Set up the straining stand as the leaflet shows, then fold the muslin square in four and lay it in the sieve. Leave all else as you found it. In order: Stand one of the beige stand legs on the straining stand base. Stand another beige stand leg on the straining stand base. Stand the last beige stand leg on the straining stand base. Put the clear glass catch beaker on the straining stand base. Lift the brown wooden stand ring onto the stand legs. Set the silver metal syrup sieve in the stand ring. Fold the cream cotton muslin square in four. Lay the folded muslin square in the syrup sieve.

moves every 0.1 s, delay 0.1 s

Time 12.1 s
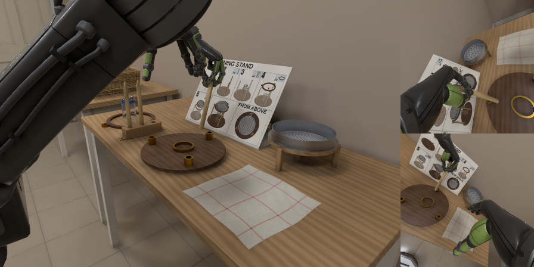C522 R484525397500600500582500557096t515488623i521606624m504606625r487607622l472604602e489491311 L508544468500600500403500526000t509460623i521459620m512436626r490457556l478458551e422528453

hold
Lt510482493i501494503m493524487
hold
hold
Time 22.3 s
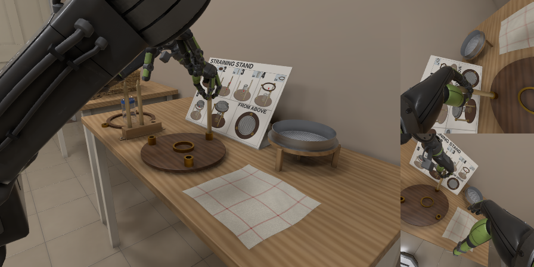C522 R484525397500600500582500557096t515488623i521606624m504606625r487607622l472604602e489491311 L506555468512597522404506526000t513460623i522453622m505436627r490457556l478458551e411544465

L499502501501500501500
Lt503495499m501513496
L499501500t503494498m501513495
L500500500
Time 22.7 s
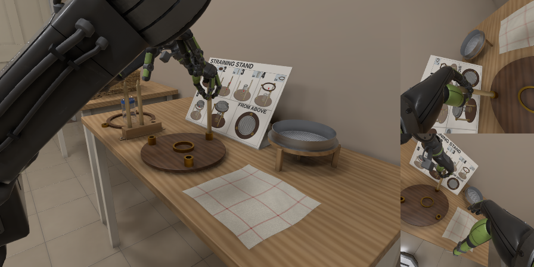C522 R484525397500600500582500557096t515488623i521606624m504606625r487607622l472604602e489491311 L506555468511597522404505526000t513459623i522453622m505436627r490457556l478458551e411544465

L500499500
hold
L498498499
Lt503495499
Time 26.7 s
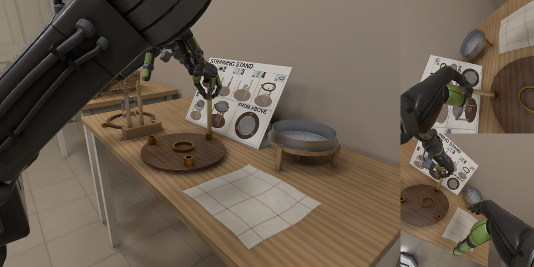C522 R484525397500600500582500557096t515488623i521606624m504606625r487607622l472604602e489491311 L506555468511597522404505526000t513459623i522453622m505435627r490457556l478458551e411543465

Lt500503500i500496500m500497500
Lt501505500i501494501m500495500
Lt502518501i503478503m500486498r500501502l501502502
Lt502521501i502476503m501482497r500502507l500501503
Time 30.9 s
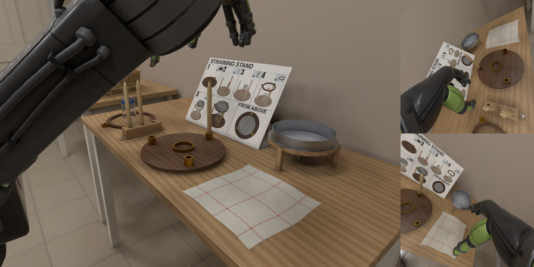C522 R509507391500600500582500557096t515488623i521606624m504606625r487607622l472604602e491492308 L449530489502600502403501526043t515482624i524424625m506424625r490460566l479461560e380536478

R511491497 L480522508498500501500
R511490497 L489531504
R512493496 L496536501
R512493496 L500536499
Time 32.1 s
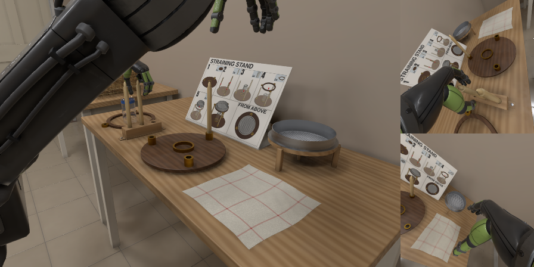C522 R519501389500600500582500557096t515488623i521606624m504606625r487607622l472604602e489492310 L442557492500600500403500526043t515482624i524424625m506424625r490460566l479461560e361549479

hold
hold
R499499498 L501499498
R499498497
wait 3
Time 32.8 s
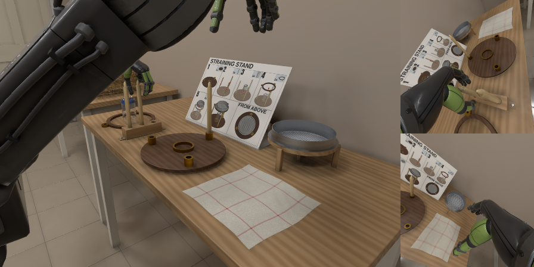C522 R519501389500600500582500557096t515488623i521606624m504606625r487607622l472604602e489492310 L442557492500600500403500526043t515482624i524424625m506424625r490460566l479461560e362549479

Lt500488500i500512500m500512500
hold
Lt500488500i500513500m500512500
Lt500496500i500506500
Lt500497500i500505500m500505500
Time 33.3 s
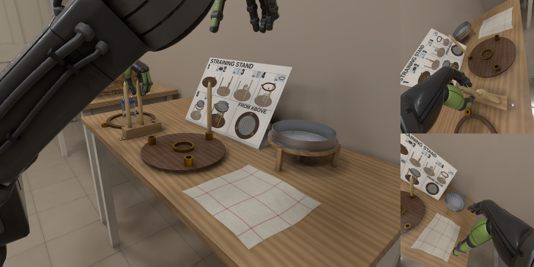C522 R519501389500600500582500557096t515488623i521606624m504606625r487607622l472604602e489492310 L442557492500600500403500526019t515470625i524436626m506436625r490460566l479461560e362549479

Li500502499m500501499
Lt500494498i499504499m500503499r500500498l500500499
Lt500498500i500501500m500501500r500500499
Lt500495498i500503499m500503499r500500499l500500499
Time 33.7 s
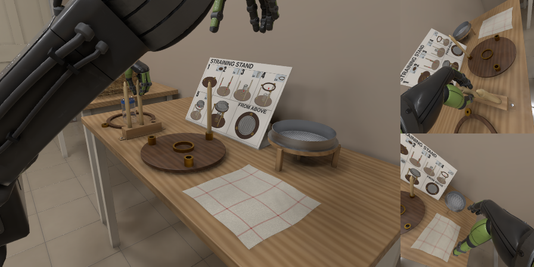C522 R519501389500600500582500557096t515488623i521606624m504606625r487607622l472604602e489492310 L442557492500600500403500526011t515467624i524441625m506440625r490460566l479461560e362549479

Lt501491497i499505498m500505498r500500497l501500497
hold
Li499504499r500500497
Lr500500497l500500498
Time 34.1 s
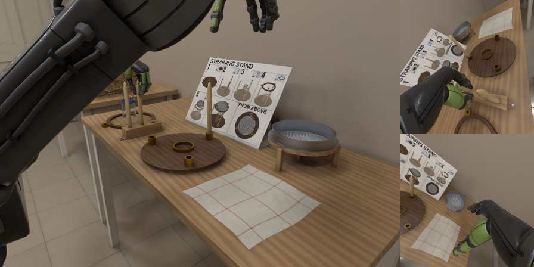C522 R519501389500600500582500557096t515488623i521606624m504606625r487607622l472604602e489492310 L442557492500600500403500526008t515465624i523443625m507441625r490460563l479461557e362549479

Ll500500498
Lr500500497l500499498
Lr500500497l501499498
hold
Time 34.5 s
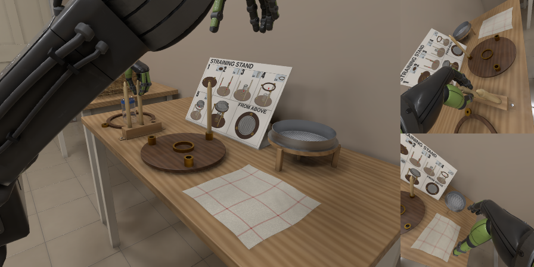C522 R519501389500600500582500557096t515488623i521606624m504606625r487607622l472604602e489492310 L442557492500600499403500526008t516465624i523443625m507441625r491460559l479460554e362549479

L500495499r499499498l500499498
L500489499
L500482499
L500476499t500493498r500498499l500499499e509488501
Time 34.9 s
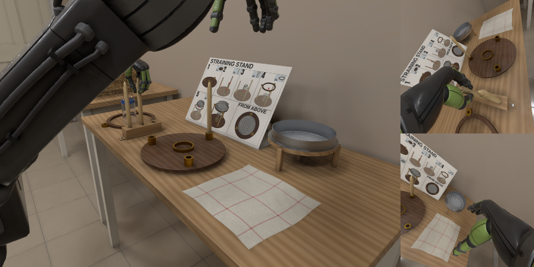C522 R519501389500600500582500557096t515488623i521606624m504606625r487607622l472604602e489492310 L442554492500600499403500526008t516465624i523443625m507441625r490459557l479459552e362549479

L500471498501501501500
L502467495
L506470489
L513479480
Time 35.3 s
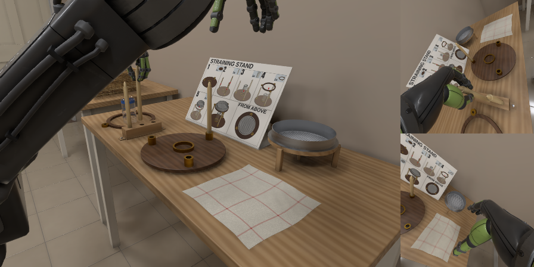C522 R519501389500600500582500557096t515488623i521606624m504606625r487607622l472604602e490491310 L443542491500600500404500527008t515466624i523443625m507441625r490458556l478458551e368543480

L518489473
L519495470
L519498470
L519499470e512498498
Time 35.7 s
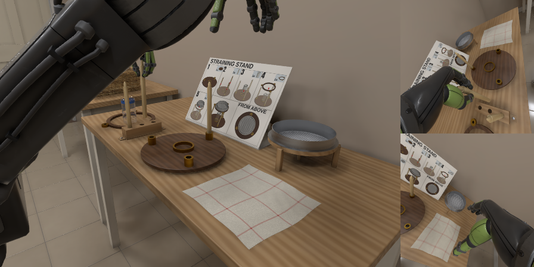C522 R519501389500600500582500557096t515488623i521606624m504606625r487607622l472604602e490491310 L450538480499600500404499526008t515466624i523443625m507441625r490458556l478458551e374540479

L519499470
L520498469
L520498470
L520498470
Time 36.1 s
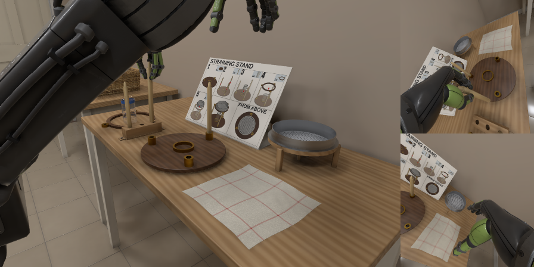C522 R519501389500600500582500557096t515488623i521606624m504606625r487607622l472604602e489492310 L459538468499600500404499526008t515466624i523443625m507441625r490458556l478458551e381540478

L520498470
L520500470
L520500470
L520499471
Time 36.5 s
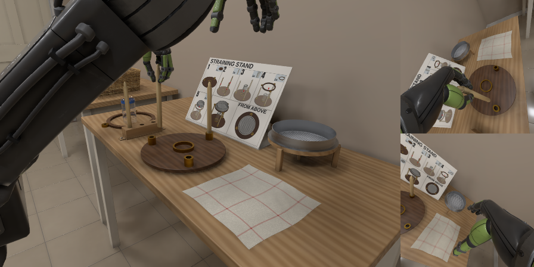C522 R519501389500600500582500557096t515488623i521606624m504606625r487607622l472604602e489492310 L468538455499600500404499526008t515466624i523443625m507441625r490458556l478458551e390539476

L519499470
L519499469
L519499469
L519499470
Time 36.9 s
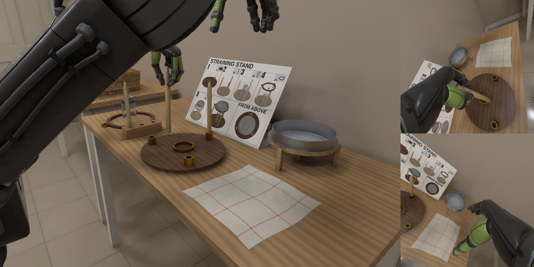C522 R519501389500600500582500557096t515488623i521606624m504606625r487607622l472604602e489492310 L476538442499600500404499527008t515466624i523443625m507441625r490458556l478458551e399537472

L519499470
L519499470e520492487
L519499470
L519500471
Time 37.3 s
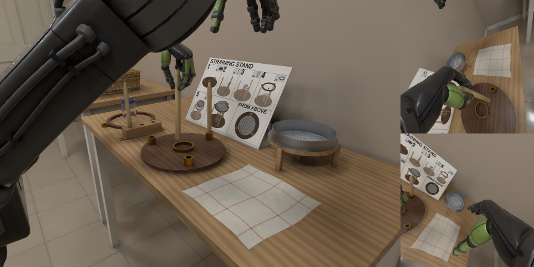C522 R519501389500600500582500557096t515488623i521606624m504606625r487607622l472604602e489492310 L484538431499600500404499526008t515466624i523443625m507441625r490458556l478458551e408535466

L515505476
L509512484
L503515492
L500513498
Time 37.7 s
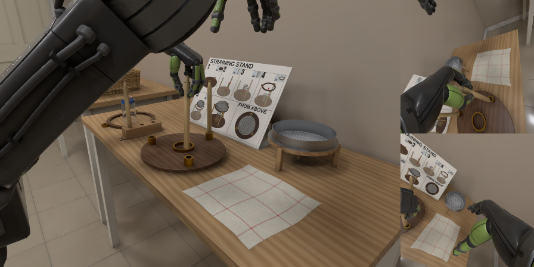C522 R519501389500600500582500557096t515488623i521606624m504606625r487607622l472604602e489492310 L491542420499600500404499526008t515466624i523443625m507441625r490458556l478458551e415535461

L499508500
Lm499505498r500499499
hold
hold
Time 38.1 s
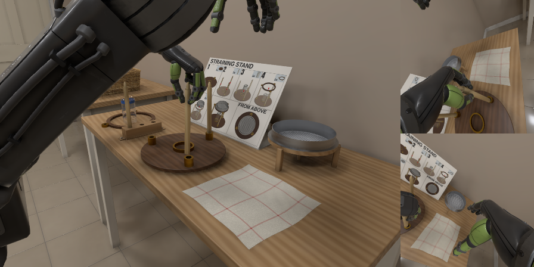C522 R519501389500600500582500557096t515488623i521606624m504606625r487607622l472604602e489492310 L491545420499600500404499526008t515466624i523443625m506442625r490457556l478458551e415537462

hold
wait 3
L498499501
hold
hold
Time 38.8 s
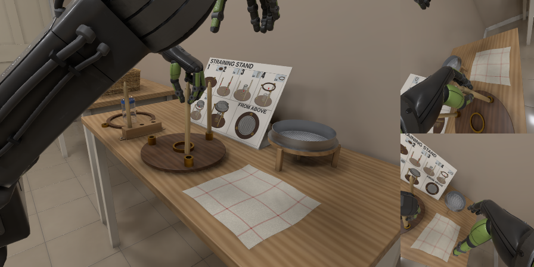C522 R519501389500600500582500557096t515488623i521606624m504606625r487607622l472604602e489492310 L491545420499600500404499526008t515466624i523443625m506442625r490457556l478458551e415537462

hold
L498501500499500499500
L498503500499500498500
L498504500499500498500
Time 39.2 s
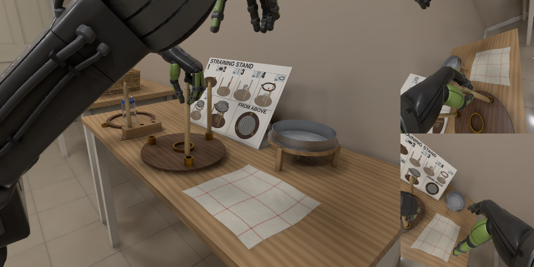C522 R519501389500600500582500557096t515488623i521606624m504606625r487607622l472604602e489492310 L491546420500600500404500527008t515466624i523443625m506442625r490457556l478458551e414538462

L498503499499500498500
L498502499
hold
hold
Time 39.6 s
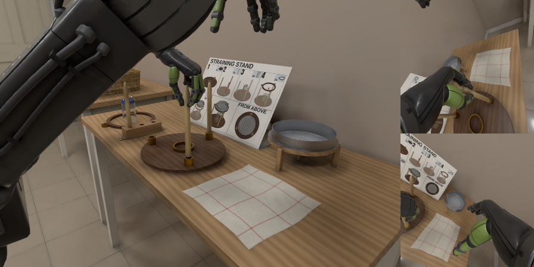C522 R519501389500600500582500557096t515488623i521606624m504606625r487607622l472604602e489492310 L491547420502600499404503526008t515466624i523443625m506442625r490457556l478458551e413540463

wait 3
L500499499
hold
L499500500
L499501500
L498501500
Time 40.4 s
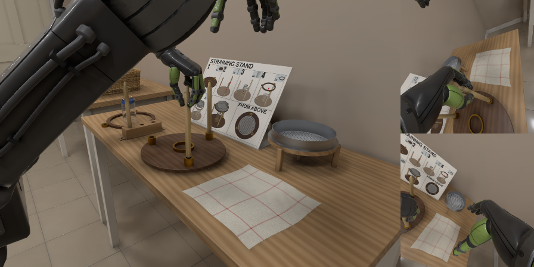C522 R519501389500600500582500557096t515488623i521606624m504606625r487607622l472604602e489492310 L491548420502600499404503526008t515466624i523443625m506442625r490457556l478458551e413540463

L498501500
L498502500
L499503500
L500504500
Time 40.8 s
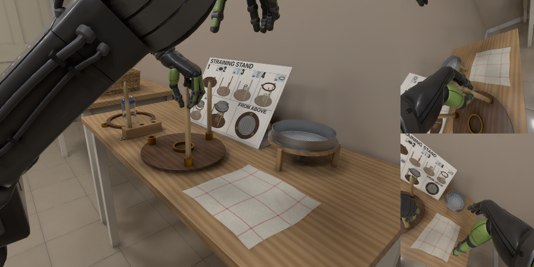C522 R519501389500600500582500557096t515488623i521606624m504606625r487607622l472604602e489492310 L491549420502600499404503526008t515466624i523443625m506442625r490457556l478458551e413541464

L500504500
L499503500
L499503500
L499503500t500494499
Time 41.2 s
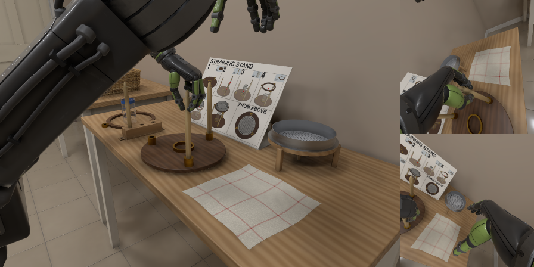C522 R519501389500600500582500557096t515488623i521606624m504606625r487607622l472604602e489492310 L491551420502600499404502527008t515466624i523443625m506442625r490457556l478458551e413542464

L499503500
L499503500
L499504499
L498504499t500495498r499500500
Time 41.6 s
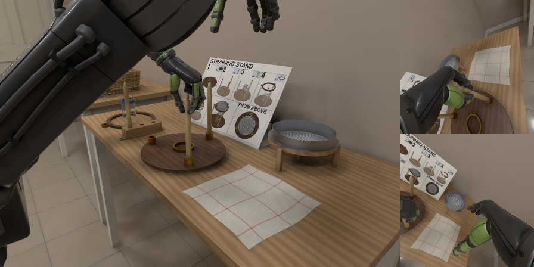C522 R519501389500600500582500557096t515488623i521606624m504606625r487607622l472604602e489492310 L491553420502600499404503526008t515466624i523444625m506442624r490457556l478458551e412543464

L498503500t500496499i500502500m500503499r500500501l500500501
L499502500t500497499r500501502l500501502
L499501500r500501502l501501502
L499501499t500497499i500501499m500502499r500501502
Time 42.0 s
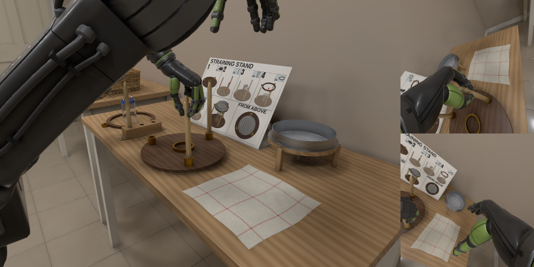C522 R519501389500600500582500557096t515488623i521606624m504606625r487607622l472604602e489492310 L491554420502600499404503526009t515467624i524444625m506442625r490457557l478458552e412545464

L499502500t500498500m500501500r500501502l501501502
L499503500r500501503
Lt500496499r500500502
Lm500502499
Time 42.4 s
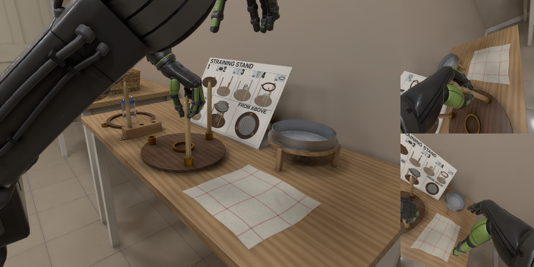C522 R519501389500600500582500557096t515488623i521606624m504606625r487607622l472604602e489492310 L491555420502600499404503526009t515467625i524444625m506442625r490459560l479460554e412545464

Lt500497499
Li499500500l500500501
Lt500496499
Lt500498500m500501500
Lt500499500i501500500m500500501l500500499
Lt500502500i501498500m500498500
Lt500504500i501496500m500496500
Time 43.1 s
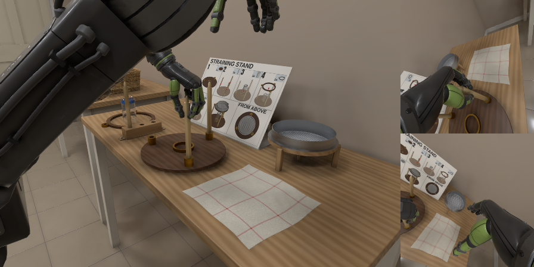C522 R519501389500600500582500557096t515488623i521606624m504606625r487607622l472604602e489492310 L491556420502600499404503526010t515467625i523443625m506441625r490459561l479460555e412545464

Lt500511499i500488500m500489499r500500501l500500501
Lt500514500i500484501m500485500r500501503l501501502
Lt500510500l501501503
Li500493500r500501503
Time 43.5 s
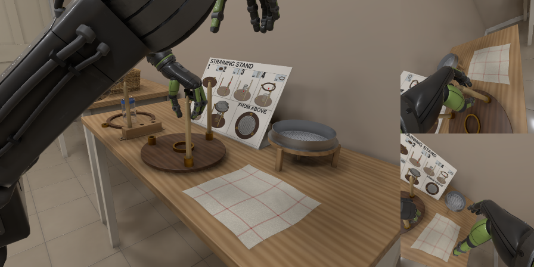C522 R519501389500600500582500557096t515488623i521606624m504606625r487607622l472604602e489492310 L491556420502600499404502526031t515477624i524431625m506430625r490459562l479460556e412546464

Ll500500502
Lr500500502
Ll500500502
hold
hold
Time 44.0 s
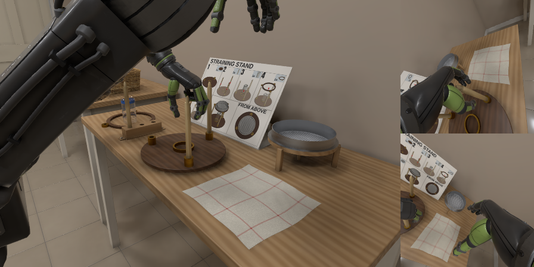C522 R519501389500600500582500557096t515488623i521606624m504606625r487607622l472604602e489492310 L491556420502600499404503526042t515482624i524424625m506425625r490460565l479461559e412545464

hold
L499492499
L499483499
L499473499
L498466499
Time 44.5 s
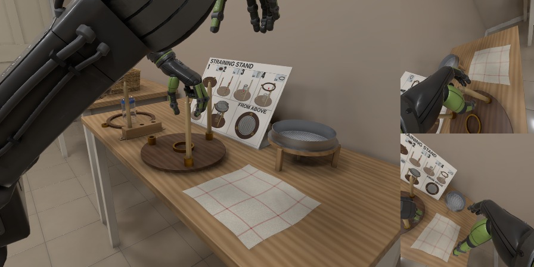C522 R519501389500600500582500557096t515488623i521606624m504606625r487607622l472604602e489492310 L491554420502600498404503526043t515482624i524424625m506425625r490460566l479461560e412544464

L498460500
L496459502
L488466511
L479475521e484487510
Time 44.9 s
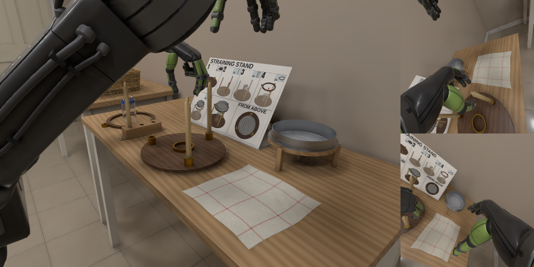C522 R519501389500600500582500557096t515488623i521606624m504606625r487607622l472604602e489492310 L490537420502600498404503526043t515482624i524424625m506425625r490460566l479461560e415534461

L472487528
L469496531
L470500531
L471500531501500501500
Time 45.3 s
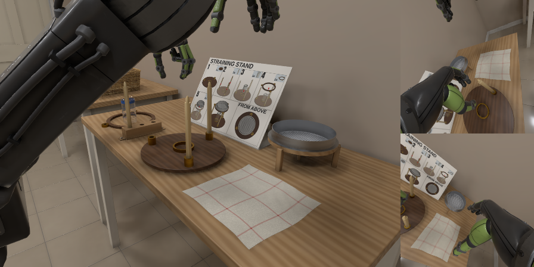C522 R519501389500600500582500557096t515488623i521606624m504606625r487607622l472604602e489492310 L480530431503600499404503526043t515482624i524424625m506425625r490460566l479461560e406532467

L471499530
L470498531
L470499532
L470499533500499501500
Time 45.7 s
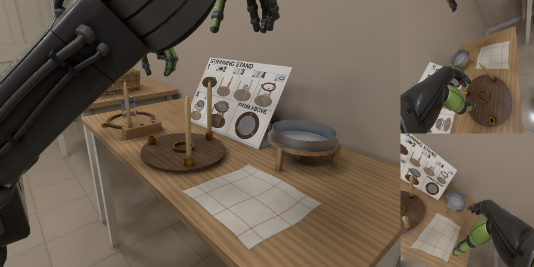C522 R519501389500600500582500557096t515488623i521606624m504606625r487607622l472604602e489492310 L468530445502600499404502526043t515482624i524424625m506425625r490460566l479461560e394535474

L470499532
L471499530
L471500530e472502506
L471500530
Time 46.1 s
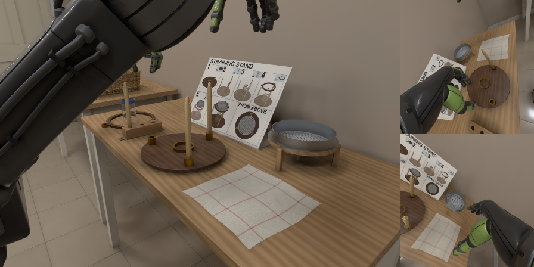C522 R519501389500600500582500557096t515488623i521606624m504606625r487607622l472604602e489492310 L455531459502600499403502526043t515482624i524424625m506425625r490460566l479461560e382537478

R499499499 L470499531501500501500
L471499531
L471501531
L472505529
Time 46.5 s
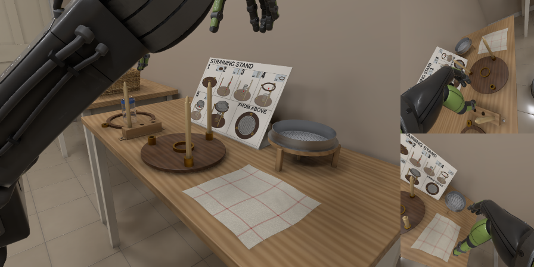C522 R519501389500600500582500557096t515488623i521606624m504606625r487607622l472604602e489492310 L442531473501600500403501526043t515482624i524424625m506425625r490460566l479461560e371538479

L477515522
L483528515
L492536507e473515498
L498539502
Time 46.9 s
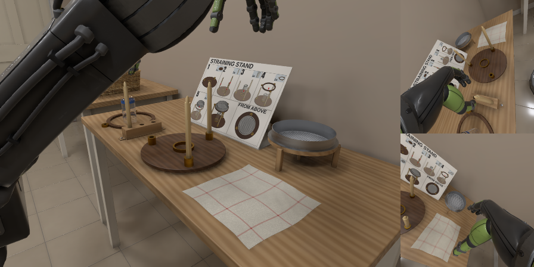C522 R519501389500600500582500557096t515488623i521606624m504606625r487607622l472604602e489492310 L433536483501600500403501526043t515482624i524424625m506425625r490460566l479461560e360543480

L499535499
L499529499
L499521499
L500514499
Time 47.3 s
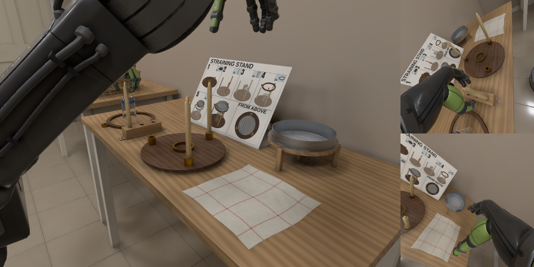C522 R519501389500600500582500557096t515488623i521606624m504606625r487607622l472604602e489492310 L432553485501600500403500526043t515482624i524424625m506425625r490460566l479461560e351548478

L500506499
hold
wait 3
L500498498
L501498497
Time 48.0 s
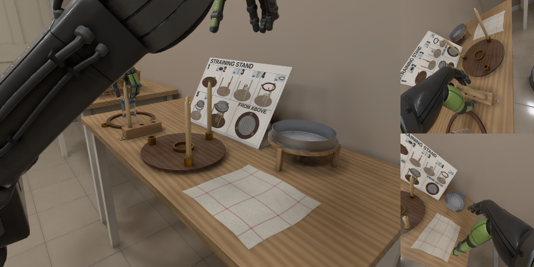C522 R519501389500600500582500557096t515488623i521606624m504606625r487607622l472604602e489492310 L432557485501600500403501526043t515482624i524424625m506425625r490460566l479461560e349549478

hold
hold
hold
Lt500488500i499512500m500512500
hold
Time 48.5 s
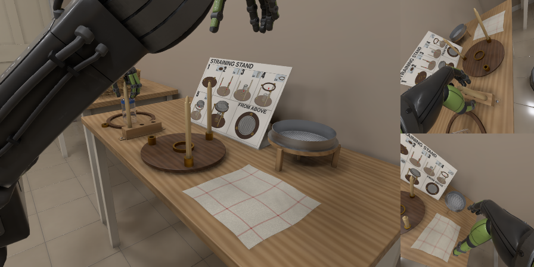C522 R519501389500600500582500557096t515488623i521606624m504606625r487607622l472604602e489492310 L432557484501600500403501526043t515482624i524424625m506425625r490460566l479461560e349550478

Lt500488500i500512500m500512500
Lt500496500i500505500
Lt500497500i500505500m500504500
Lt500501500i500501500m500501500
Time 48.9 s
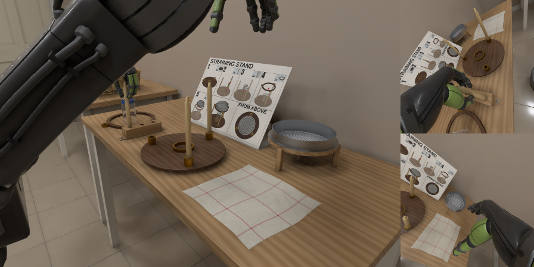C522 R519501389500600500582500557096t515488623i521606624m504606625r487607622l472604602e489492310 L432557484501600500403501526017t515469624i524438625m506438626r490460566l479461560e349550478

Lt500495499i500503499m500503499r500500499l500500499
Lt500497500i500501500m500501500r499500500l500500499
Lt500496499i500502500m500502499r500500499
Lt501493498i499503499m500504498r500500498l500499498
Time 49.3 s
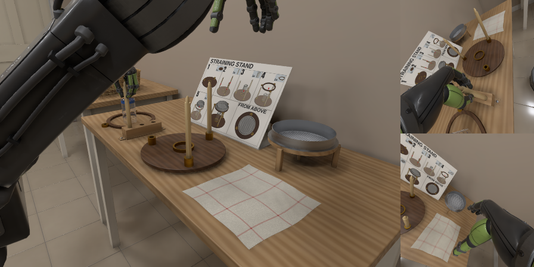C522 R519501389500600500582500557096t515488623i521606624m504606625r487607622l472604602e489492310 L432557484501600500403501526011t515467624i524441625m506441625r490460566l479461559e349550478

Lt501492498i499504499m500505498r500500497l501500497
Li499504499r500500497l501500497
Lt500492498i499505499r500500497l501500498
Lt500493498r500500497l500500498
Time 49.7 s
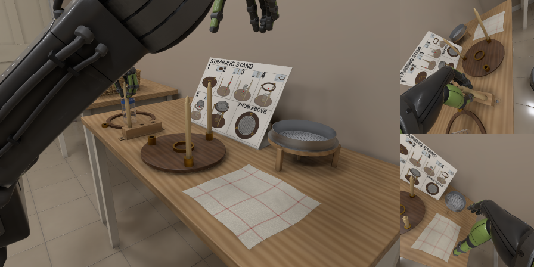C522 R519501389500600500582500557096t515488623i521606624m504606625r487607622l472604602e489492310 L432557484501600500403501526009t515465624i523442625m506442625r490460562l479461556e349550478

Lt500495498i500503499m500503499r500500497l500500498
L500496499t500497499i500501499m500502499r500499498l500499498
L500490499t500498500m500502500l500499499
L499483498i500501500r500499501l500499501
